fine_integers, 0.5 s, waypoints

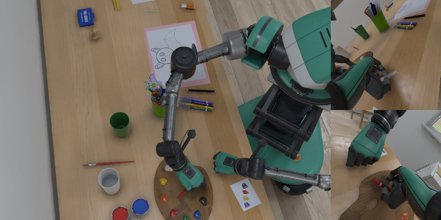R 633 -161 26, -5 1 -100, 14 99 0, 0, tips 18 35 107, 20 55 108, 6 45 63, -10 43 56, -22 42 51. L 507 -105 0, -10 -4 -99, -8 100 -3, 1, tips 17 -35 106, 19 -55 109, 6 -45 62, -10 -43 56, -22 -41 51. Camera 1096 22 1496, -39 -26 -88, -55 84 0
63310,-16129,2610,-2166,-30832,-94,0,1821,3528,10725,1957,5450,10847,625,4507,6279,-990,4334,5605,-2158,4152,5089,50688,-10457,21,1232,-30400,572,85,1742,-3450,10647,1852,-5527,10878,647,-4542,6243,-983,-4285,5591,-2193,-4136,5109

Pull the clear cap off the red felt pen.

63394,-16183,2556,-2060,-30848,-92,73,1948,4376,10286,2071,4596,10326,703,4514,6314,-1026,4261,5636,-2156,4163,5155,50690,-10452,-179,1228,-30405,574,0,1733,-4146,10271,2022,-4759,10452,647,-4547,6238,-990,-4298,5556,-2161,-4139,5117
